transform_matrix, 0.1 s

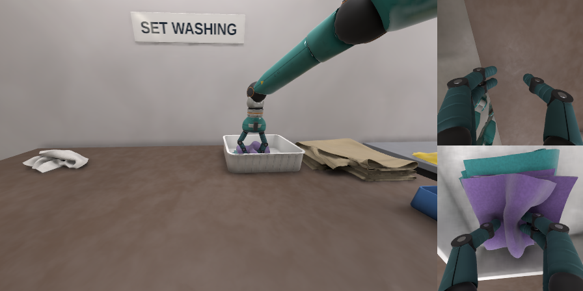R 502 -539 50, 0 1 -100, -73 -68 0, 32, tips 0 -25 145, 12 25 147, -12 24 146. L 604 259 217, 20 3 -98, 64 -76 11, 44, tips 0 31 145, 12 -30 147, -12 -30 147. Base. Head -42 20. Camera 177 -62 282, 70 -63 -34, -67 -74 0
right matrix: 0.685 -0.729 0.001 0.502 -0.729 -0.685 0.005 -0.539 -0.003 -0.005 -1.000 0.050; gripper: 0.032; thumb: 0.000 -0.025 0.145; index: 0.012 0.025 0.147; middle: -0.012 0.024 0.146
left matrix: 0.744 0.638 0.198 0.604 0.646 -0.763 0.027 0.259 0.168 0.107 -0.980 0.217; gripper: 0.044; thumb: 0.000 0.031 0.145; index: 0.012 -0.030 0.147; middle: -0.012 -0.030 0.147
base: 0.000 0.000 0.000
head: -0.733 0.348

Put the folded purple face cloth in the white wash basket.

right matrix: 0.685 -0.728 0.002 0.501 -0.728 -0.685 0.007 -0.540 -0.004 -0.006 -1.000 0.048; gripper: 0.041; thumb: 0.000 -0.030 0.146; index: 0.012 0.028 0.147; middle: -0.012 0.029 0.146
left matrix: 0.744 0.638 0.198 0.604 0.646 -0.762 0.028 0.258 0.169 0.107 -0.980 0.217
